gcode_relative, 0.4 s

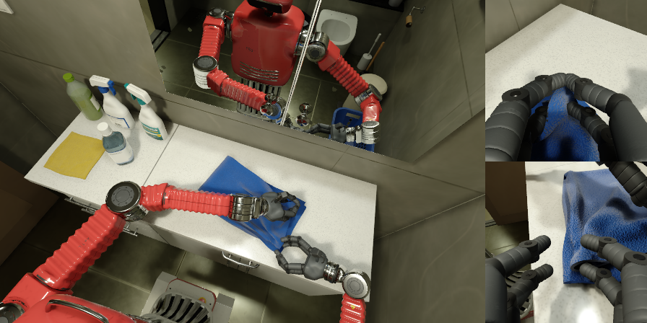R 457 -325 57, 18 90 -39, 97 -24 -10, 31, tips 18 -23 147, 18 23 147, -18 23 147, -18 -23 147. L 603 -321 92, 46 -69 -56, -83 -56 0, 0, tips 19 4 147, 18 -6 148, -18 -8 148, -18 7 148. Camera 257 -206 922, 48 11 -87, 32 -95 5

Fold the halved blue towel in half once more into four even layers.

T1 G91 G1 X-3.0 Y-12.3 Z0.4 A2.6 B-0.3 C-0.5 S39.1
T1 M100 (thumb) 0.0 -3.1 0.0
T1 M100 (index) 0.0 3.0 0.1
T1 M100 (middle) 0.0 2.7 0.1
T1 M100 (ring) 0.0 -2.2 0.1
